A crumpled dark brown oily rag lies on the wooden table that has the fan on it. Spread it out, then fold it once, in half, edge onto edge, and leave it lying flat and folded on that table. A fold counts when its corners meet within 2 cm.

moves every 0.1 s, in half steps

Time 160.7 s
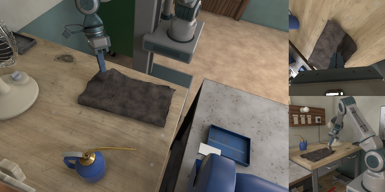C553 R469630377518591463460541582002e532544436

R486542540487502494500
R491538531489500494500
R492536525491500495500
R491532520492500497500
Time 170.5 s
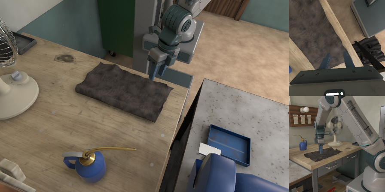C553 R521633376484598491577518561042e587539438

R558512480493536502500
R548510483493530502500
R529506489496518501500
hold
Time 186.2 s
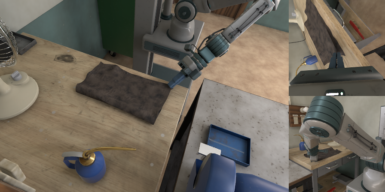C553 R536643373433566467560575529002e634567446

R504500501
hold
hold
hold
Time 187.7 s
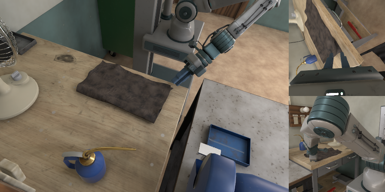C553 R540640375435569469562572530026e637566450

R509476503513500475500
R504476501516500467504
R502476501516500465500e422426494
R500476500515500469500e427438492
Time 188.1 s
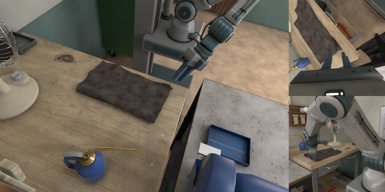C553 R541635375452585477576553537031e625553451

R500484500511500481500
R500494500
hold
hold
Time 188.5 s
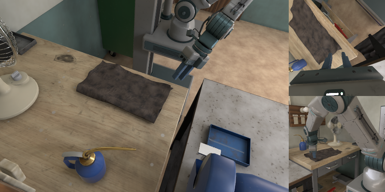C553 R541633375457588480579547538031e619548450

R494508500507500486490
R487516500514500473481
R482518498516500467500
R485518499516500467488
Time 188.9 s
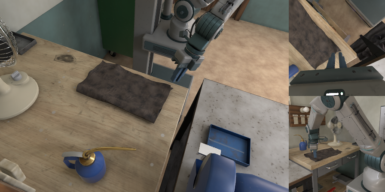C553 R539636375473596488586529542000e609544444

R487518500516500467500
R485518499514500467500
R492524499512500470500
R496530501510500476500
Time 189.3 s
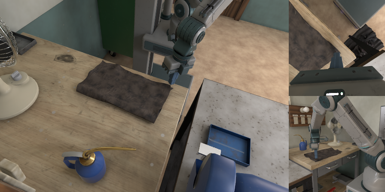C553 R536641375495600498590506544000e595543435

R500532500507500486500
R503528503
R505526504501500498500
R505524504
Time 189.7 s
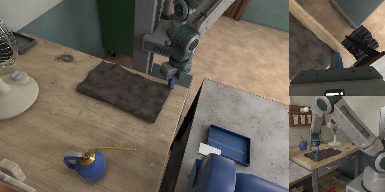C553 R537647376500600500590500544000e592546430

R502516501
hold
R502506501
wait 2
R502488501
R502470501500500500515
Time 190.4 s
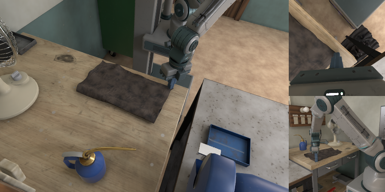C553 R537647376500600500590500544000e592546430

R498454499500500500500
R494448500500500500534
R488452498
R485460499
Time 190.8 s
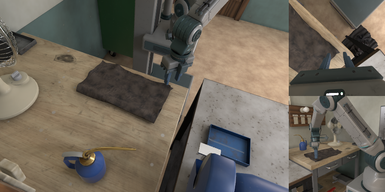C553 R536637376500600500590501544040e591542435

R490478499
R497492501
hold
hold
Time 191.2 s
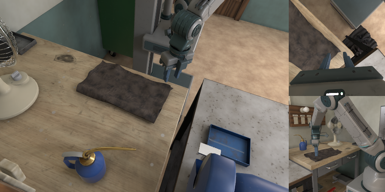C553 R535634376500600500590500544040e591542435

R503504499493500514497
R506508500486500529496
R512510502483500537500
R510510501483500538500
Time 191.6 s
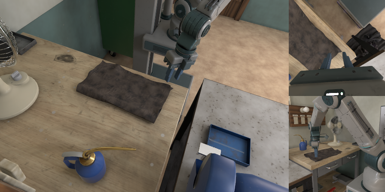C553 R536635376484598492588518543036e599541441

R508510501483500538500
R510510501483500537496
R508510501481500536500
R508510501481500538500
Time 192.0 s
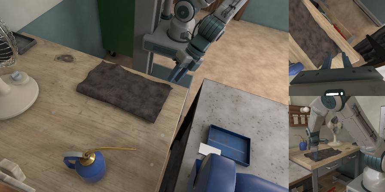C553 R538638376459589480580546539032e615547447

R508508501483500538500
R508508501484500535500
R504506499488500521500
R502502501495500509497
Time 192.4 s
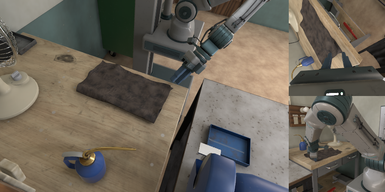C553 R539639376440574471567567532032e630558450

hold
hold
hold
hold
R491510497
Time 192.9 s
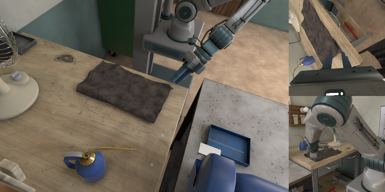C553 R539639376439574470567567532029e631559451

R484516492
R478520490
R480518491500500500491
R486514493
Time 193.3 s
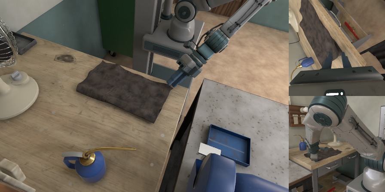C553 R535643374439574471566567532024e628559445

R493510496501500498486
R497508497
R496508499500500500490
R496508499
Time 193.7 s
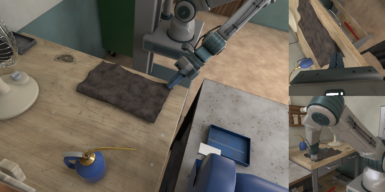C553 R534645373440574471567567532002e626559443

R496508499
hold
hold
hold
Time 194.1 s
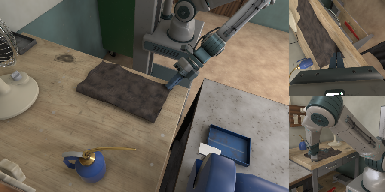C553 R534646373439574471567567532002e626559442

R489486494498500506500
R479470488494500513500
R468460483492500518500
R462462481492500518500
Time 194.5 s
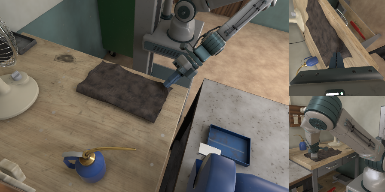C553 R529640371433567468560574529002e628562442

R457468477492500518500
R452474475492500518500
R453482475492500516500
R455490478494500511500
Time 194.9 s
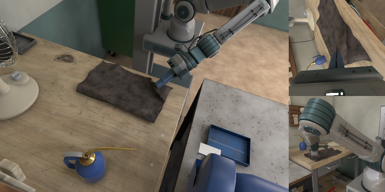C553 R520635366426557465551582525002e628566437

R458500479
R463506483
R481504489
R493500496
